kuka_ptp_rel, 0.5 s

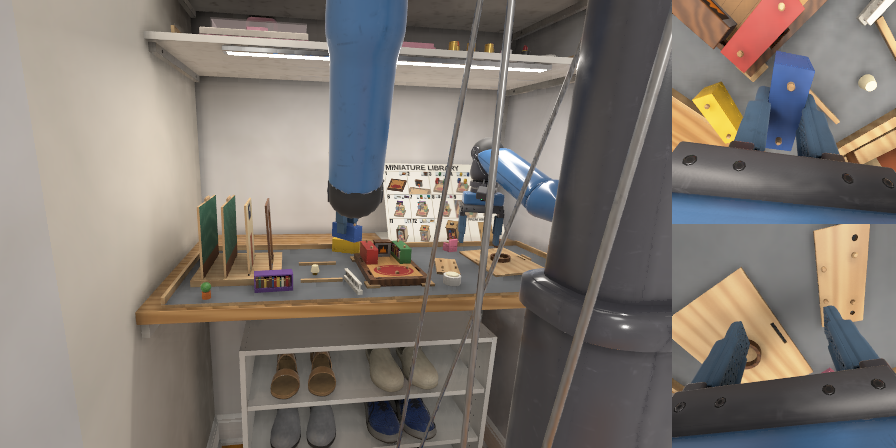R joints -4 5 108 0 -113 26, 451 -191 92, -1 0 -100, 37 93 0, 75. L joints -9 17 95 0 -112 44, 526 149 109, -1 0 -100, -58 82 1, 29. Torso joints 800. Base. Camera -384 322 328, 96 -15 -22, -15 -99 2

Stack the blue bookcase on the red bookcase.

L: PTP_REL {A1 -2.73, A2 -0.93, A3 2.26, A4 -0.20, A5 -1.21, A6 -15.48}
L: GRIP(24.7)
